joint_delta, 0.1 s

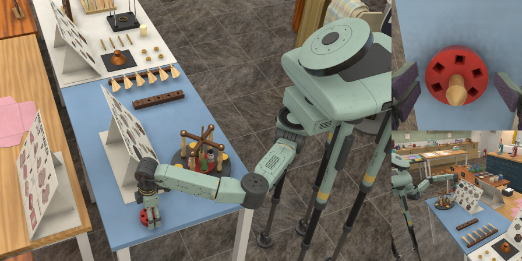R joints -42 97 84 76 85 97 146, 828 42 26, 0 0 -100, 0 -100 0, 94. Torso joints 618. Base. Camera 1081 1018 1430, -29 -66 -70, -92 38 2

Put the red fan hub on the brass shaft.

R499494504504505494499500 B500500500
